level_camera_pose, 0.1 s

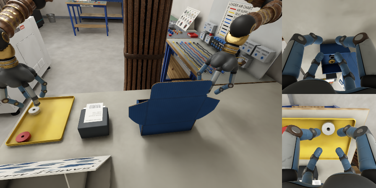R -496 460 474, 0 100 0, 58 0 82, 68, tips 0 -44 179, 43 0 179, 0 43 179, -43 0 179. L 364 392 536, -15 98 -16, 82 4 -57, 55, tips 0 37 179, 37 0 179, 0 -37 179, -37 0 179. Base. Camera 549, 4 64 76, 100 -6 0
R376615368500600500558500582068t500500500i500500500m500500500r500500500 L591598384485598484582504443055t500500500i500500500m500500500r500500500 B500500500

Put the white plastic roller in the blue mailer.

R376616368500600500558500582066t500502500i498500500m500498500r502500500 L591598384484598484582504443055
